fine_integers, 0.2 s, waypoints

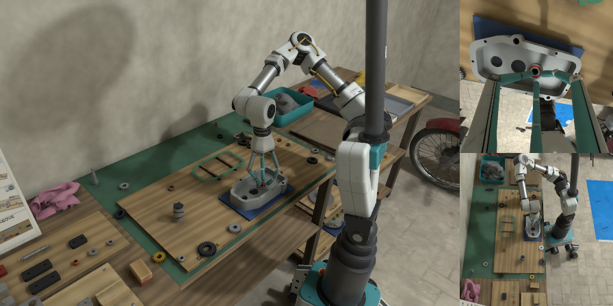R 364 71 67, -10 -4 -99, -48 -88 8, 19, tips 0 -16 200, 14 8 200, -14 8 200. Base. Camera -42 1008 872, 42 -71 -56, -85 -53 3
36386,7133,6722,29815,-7617,-1354,1948,0,-1604,19999,1412,847,19984,-1390,773,19988,0,0,0

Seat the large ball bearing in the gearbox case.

36341,6365,6466,28884,-6672,-644,1941,0,-1550,19943,1388,843,19977,-1378,773,19993,3,6,1
